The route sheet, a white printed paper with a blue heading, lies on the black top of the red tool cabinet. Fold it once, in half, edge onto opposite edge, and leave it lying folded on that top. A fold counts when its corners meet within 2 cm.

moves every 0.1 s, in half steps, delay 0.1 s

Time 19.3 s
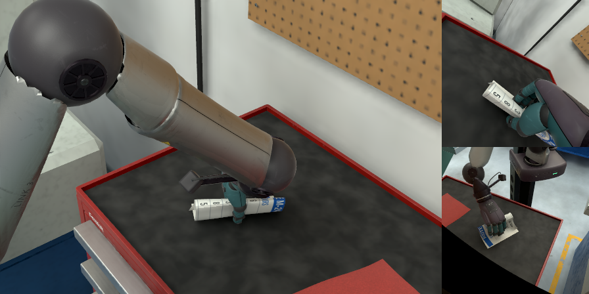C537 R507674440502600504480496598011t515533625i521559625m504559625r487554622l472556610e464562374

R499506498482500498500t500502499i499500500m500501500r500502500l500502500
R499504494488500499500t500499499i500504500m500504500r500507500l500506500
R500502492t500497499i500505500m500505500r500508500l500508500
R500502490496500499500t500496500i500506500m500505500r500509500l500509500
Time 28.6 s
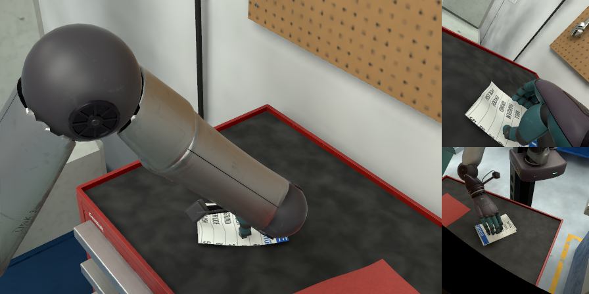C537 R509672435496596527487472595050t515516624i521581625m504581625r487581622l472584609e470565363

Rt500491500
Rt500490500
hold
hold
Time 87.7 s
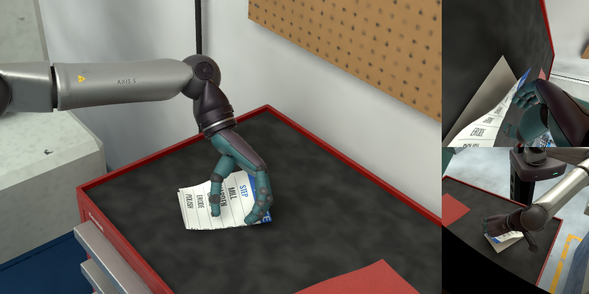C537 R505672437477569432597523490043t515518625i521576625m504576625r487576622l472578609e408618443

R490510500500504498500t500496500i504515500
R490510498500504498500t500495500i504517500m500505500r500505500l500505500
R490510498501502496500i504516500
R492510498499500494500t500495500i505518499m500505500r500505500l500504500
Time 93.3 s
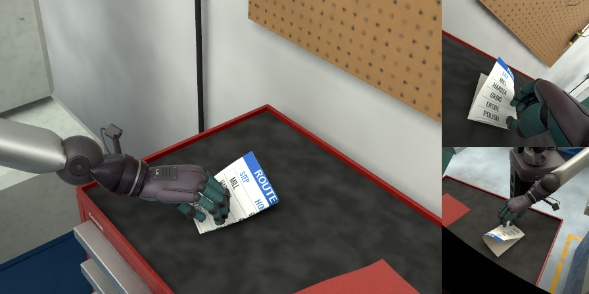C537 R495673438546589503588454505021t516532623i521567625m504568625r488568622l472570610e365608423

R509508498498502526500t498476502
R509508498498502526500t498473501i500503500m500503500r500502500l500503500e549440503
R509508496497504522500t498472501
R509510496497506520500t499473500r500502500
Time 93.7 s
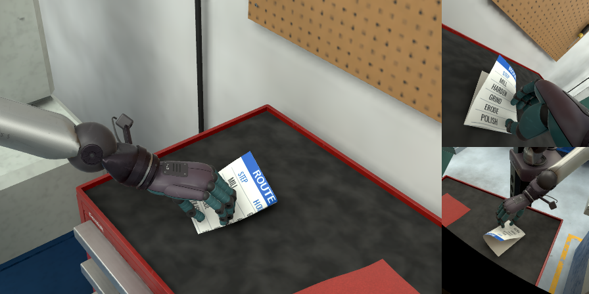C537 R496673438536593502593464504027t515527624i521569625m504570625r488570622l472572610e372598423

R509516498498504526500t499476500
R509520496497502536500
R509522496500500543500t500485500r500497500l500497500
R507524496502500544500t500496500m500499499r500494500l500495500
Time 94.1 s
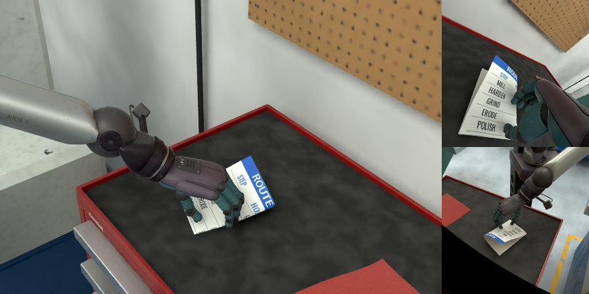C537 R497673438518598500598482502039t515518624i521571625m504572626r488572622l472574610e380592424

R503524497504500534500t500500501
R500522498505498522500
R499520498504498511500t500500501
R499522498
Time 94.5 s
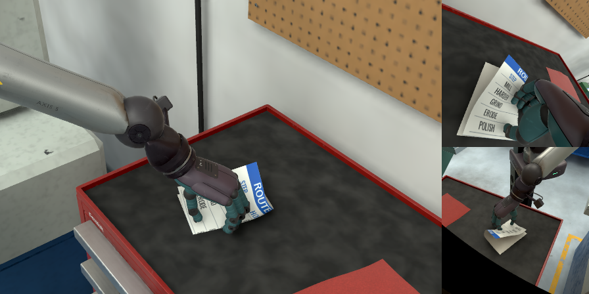C537 R498674437499600503600501502038t515518624i521572625m504570624r488566622l472569610e394581422

R496522499499500504500m500500501l501499500
hold
Rt500501500
hold
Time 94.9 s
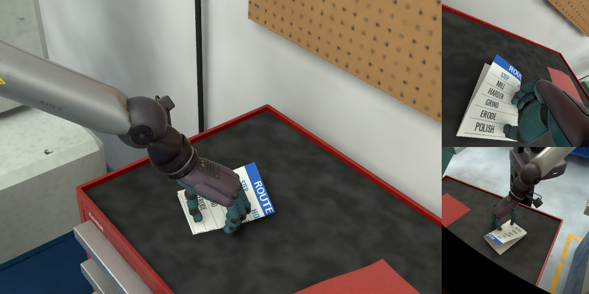C537 R498674437498600504600501502038t515518624i521571625m504570624r488566622l473568610e396579422

hold
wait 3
R492520498496500501500
R488518499495500497500
R485514501493500486500i500499501
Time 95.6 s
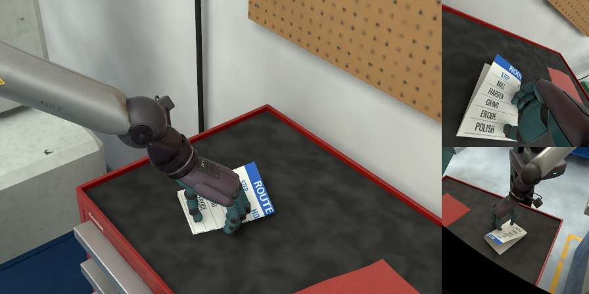C537 R498674437499600503600501501038t515518624i521572625m504570624r488566622l473568610e395580422

R485510501494498472500
R488506499495496460500i500499500m500499500r500502500l500502500
R492506498498492456500t501496501i500503500m500504500r500507500l499508500
R500508500499490469500i500505500m500506500r500510500l500511500
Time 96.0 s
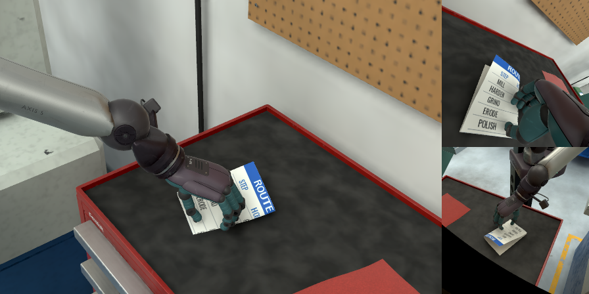C537 R497674438512599500599488503034t514522623i521571626m504571625r488566622l473568610e385586423

R508512500499488487500t501493501i500507500m500507500r500510500l500510500
R512514501500488500500t501491501m500505500r500507500l500507499
R512514501499488506500t501491502i500503500
R510518500499490514500t501492502l500501500
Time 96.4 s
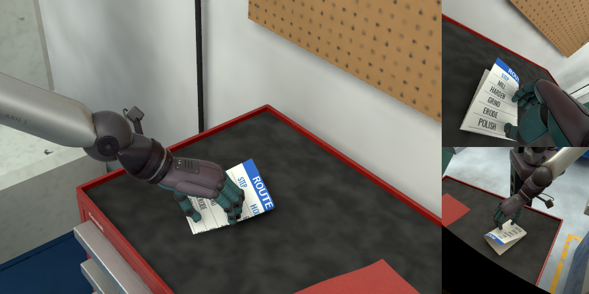C537 R497673438523597501597477509045t515518623i521578626m504578625r488578622l472581609e384585421

R510522500497494522500t501493501
R508526500497498530500
R506528499499500531500t501494501
R504528499500500525500
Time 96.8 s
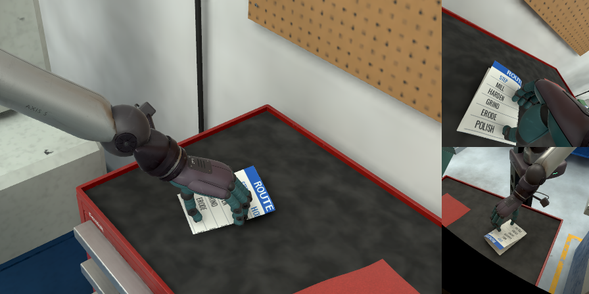C537 R499673438510599501599490513049t515515624i521579626m504579625r488579622l472582609e395576418

R500526498502498517500t501494501
R499526498502498509500i500501500e529494501
R495528497e518500504
R495528497499500504500t501497500m500502501e511506507
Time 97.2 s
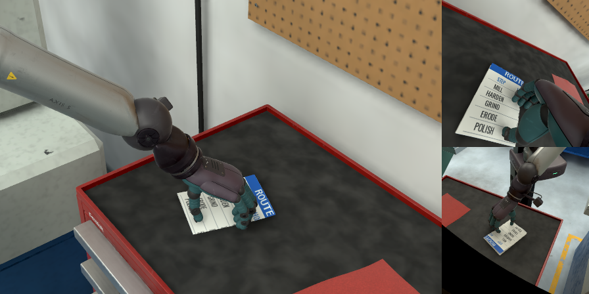C537 R499674439499600502599501513050t515513625i521577625m504578624r488579622l472582609e403572417

Ri500503500
R492528498i500504501m500503502
Rt501498501
Ri500504501m500504502
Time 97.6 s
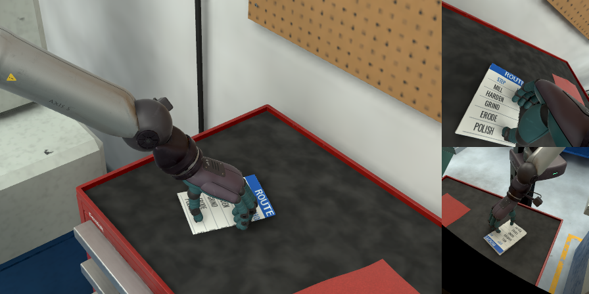C537 R500674439498600503599501513050t515512624i521577625m504578624r488579622l472582609e403572417

Rt501498500i500505501m500504502
R494524499496500501500t501498500
R494520499495500497500
R492516498495500488500m500504502
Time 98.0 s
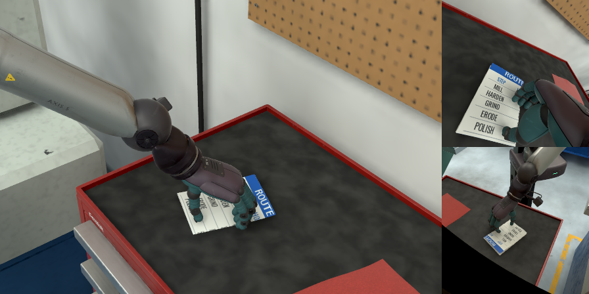C537 R499674439499600503599501513050t515513625i521578625m504579625r488579622l472582609e402572417

R492512498497500479500t501495500i500507500m501506502r500503500l500503500
R492508498499498469500i500507500m501507502
R494506499502498466500t501491500i500506499m500504499r500505500l500503500
R498508500502496474500t501490501i500501500m500501499l500503500
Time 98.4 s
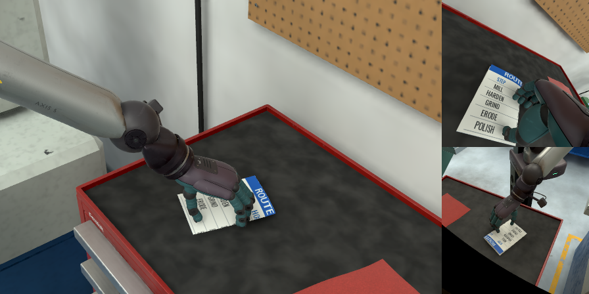C537 R499674439506600501599494513055t515514624i521584626m504584627r488581622l472583609e395576418

R504510499501496486500t501487501i500501500m499502499r500505500l500505500
R506514499501494496500t502487500m500502499
R508516500500496502500t502487500
R506520499498496510500t501488499
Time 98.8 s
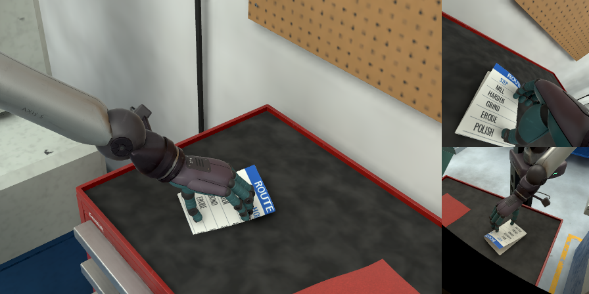C537 R500672439518598503597482515063t515509625i521587626m504587626r488587622l472590609e394575417

R504522499496498518500
R504526499496500524500
R502526499498500524500
R500526498501498521500
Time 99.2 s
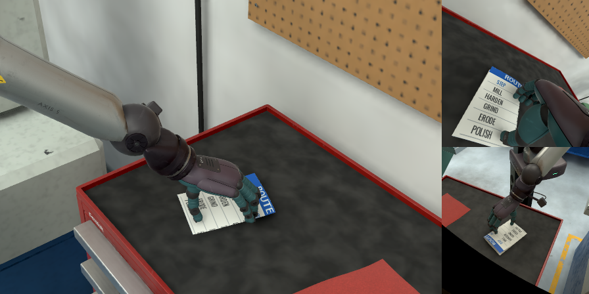C537 R501673439510599502598490517067t515506624i521587626m504588625r487588622l472590609e400573417

R499526498503498515500t501496500r500497500l500497500
R497524497502500509500t500502501r500495500l500495500
R494526499t499506500
R494526499498500508500
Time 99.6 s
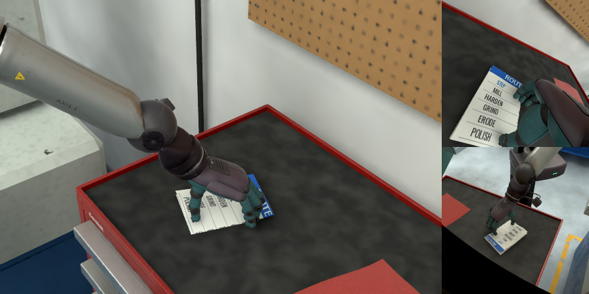C537 R501674439499600503599500517072t516501624i521587625m504587624r488585622l472586609e407570415

hold
hold
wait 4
R495522497495498505500
R495518497494498501500
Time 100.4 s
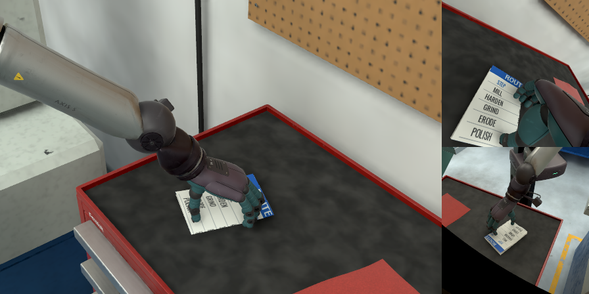C537 R501674439500600503599500517071t515502624i521588625m504588624r488583622l472585609e407570415

R492514498494500492500
R492510498496500483500m500499501
R492506498500500475500m500499501r500502500l500502500
R495504497503498472500t500500501i500502500m500502501r500506500l500505500
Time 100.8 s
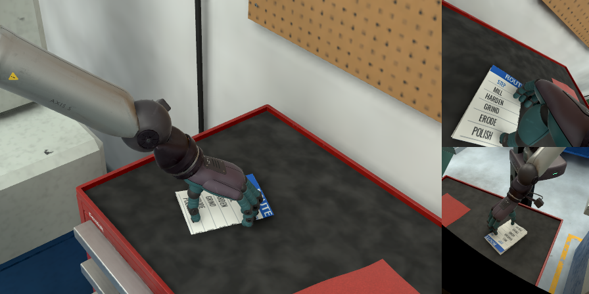C537 R501674439503600501599497517070t515503624i521588626m504588625r488583622l472585609e402572417

R501506496503498478500t500499501i500504500m500504500r500509500l501505500
R504510499t500497501i500506500m500505500r500509500l500508498
R506514499499498494500t500497501i500504500
R506514499t500496500i500504500m500504500r500505500l500505498
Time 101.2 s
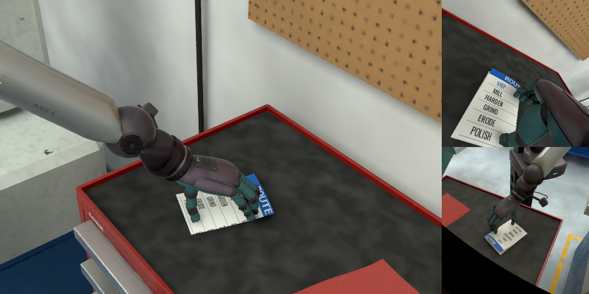C537 R501673439514599502597486518076t515501624i521592626m504592625r487592622l472592608e398573416

R506516499499498498500t500497500
R504516499500498498500t500497500
R505518497499498504500
R505520497497498512500
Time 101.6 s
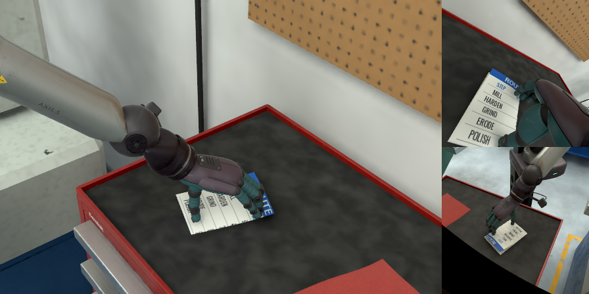C537 R502673440513599502597487518084t515497624i521596626m504595625r487596622l472596606e400572416

R505524497498498518500t500501500r500494500l500496502
R502526499499498520500
R501524496500498516500
R499524496501498513500
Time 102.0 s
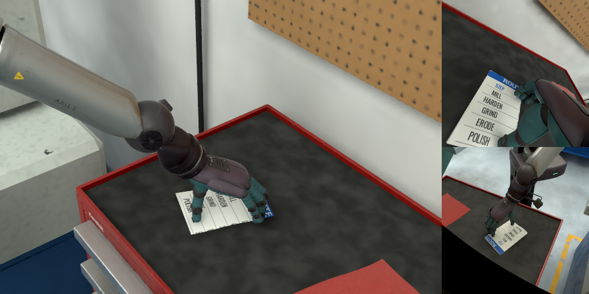C537 R503674440502600501598498519085t515496624i521596626m504595625r487592622l472593608e407570415

R497524497502500511500t500503500m500499501
R499526498l500499500
Ri500499500
R497526497498500510500i500499500m500498502r500498500l500499500
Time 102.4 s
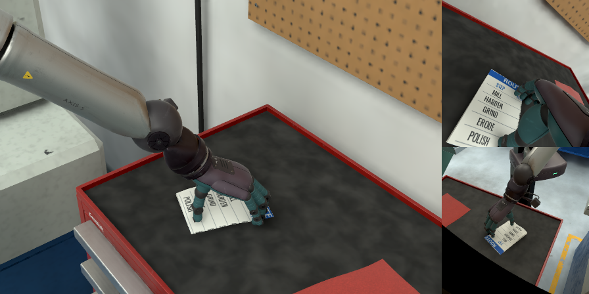C537 R503675440499600503598500519083t515497624i521596625m504595624r487591622l472592608e410569414

Rt500503501i500499500l500499501
Rm500498502
Ri500499500
Rt500503500
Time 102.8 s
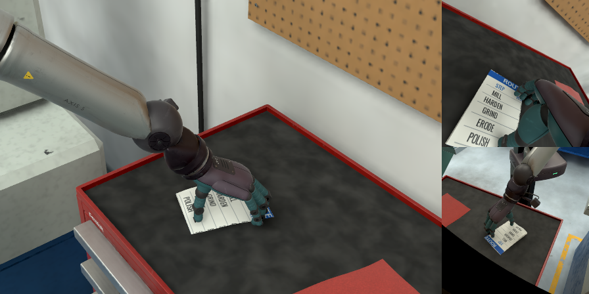C537 R503675440499600503598500519083t515496624i521595625m504594623r488589622l472591609e410569414

R495522497497500505500
R493518496496500501500
R492512498496500493500
R492508498497500485500
R493504496501498480500m500499501r500502500l500502499
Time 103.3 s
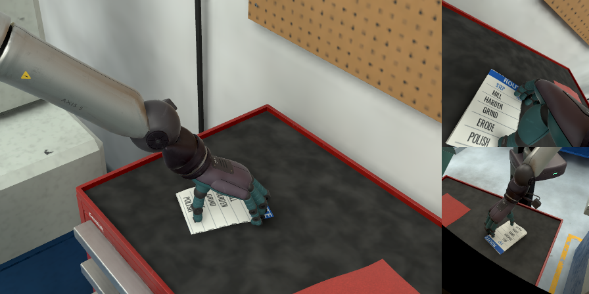C537 R503675440501600501598498519083t515496624i521594625m504594625r488589622l472590609e408570415

R495504497502498476500t500499501i500504500m500504500r500508500l500506497
R499506498t500497501i500506500m500506500r500511500l500509496
R502510499m500506500l500506498
Rt500495499i500504500m500505500r500506499l500504499
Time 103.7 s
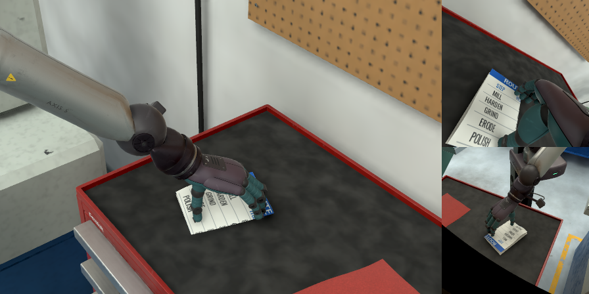C537 R503673440512599502597488520087t515496625i521598625m504597625r487596622l472596606e403571416

R505514497501498496500t500493498i500504500m500505500r500506499l500504498
R504514499t500493498l500504498
R504516499500498498500t500493498
R502518499499498504500t500494498
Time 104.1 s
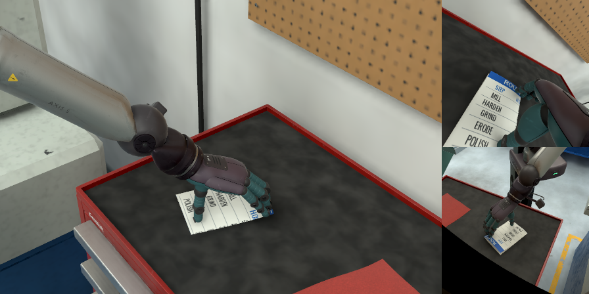C537 R504673440512599502597488520096t515492624i521603625m504603626r487604621l472601604e404571415

R500520498498498510500
R501522496498498516500
R501524496500500518500
R501522496500500516500t501500500
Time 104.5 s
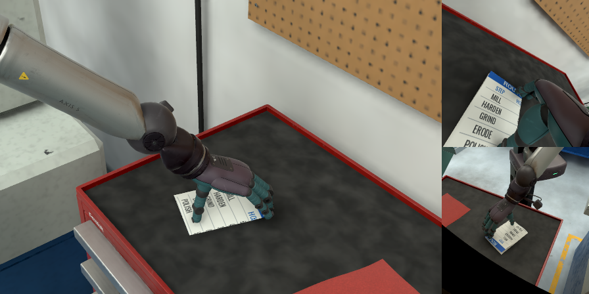C537 R505674441507600501597493521096t514487622i521602625m504604626r487605621l472603603e408570415

R499522496501500513500t501502500
R499524498501500513500t501503500i500502499m500501501
R499526498501500515500t500503501m500500502
Rt500499500m500496502r500496500l500498501
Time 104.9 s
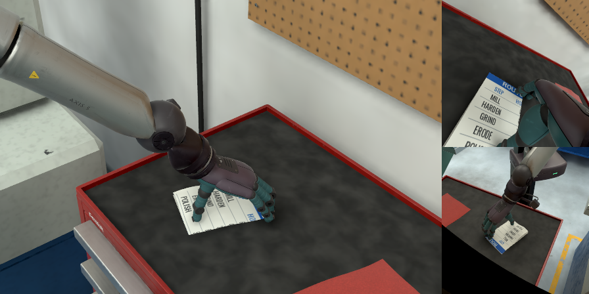C537 R505675441500600502598499521096t516488622i521602625m504604624r487605621l472603603e412568414

Rt500498500i500502500r500492500l500494503
R497528497
Ri500501500
Rt500501500m500496502r500498500l500498501
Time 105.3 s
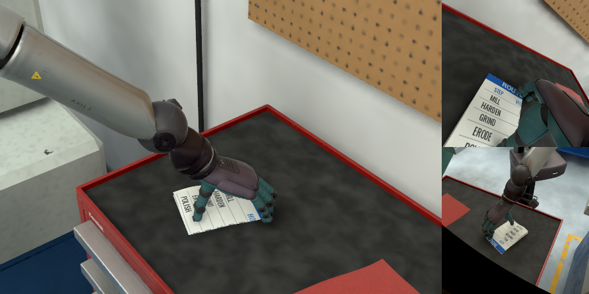C537 R505675441500600503598499521096t515487622i520602625m504603623r487598621l472598606e413568414

Rt500505502i500496500m500492502r500494500l500495502
Ri501496500
Ri501497500
Ri501499499
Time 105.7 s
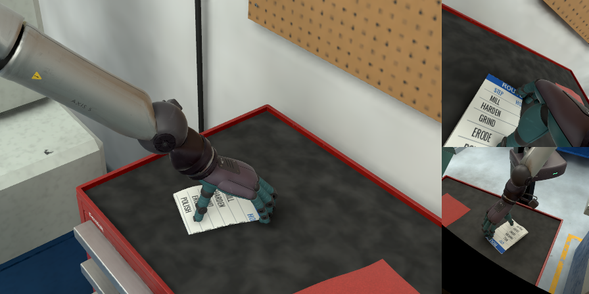C537 R506675441500600503598499521096t515488623i520599626m504601624r487592621l472593608e414568413

R493528496i500499499
Ri500499499
R493528496495498511500t500502501i500499499
R489526495494498509500i501499499
R487522495493500504500i501499499
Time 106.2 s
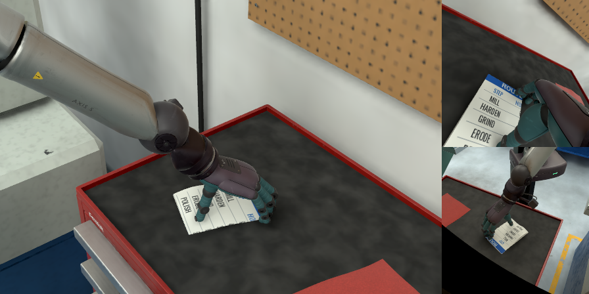C537 R506675441500600503598499521096t516489623i520598626m504600624r487591621l472593608e414567413

R485516494493500496500i501499499
R485510494495500488500i501502499l501499501
R485506494499500479500i500503499m500498501r500503501l501502500
R487502495503500470500t500499500i500506498m500506500r500510501l500508497
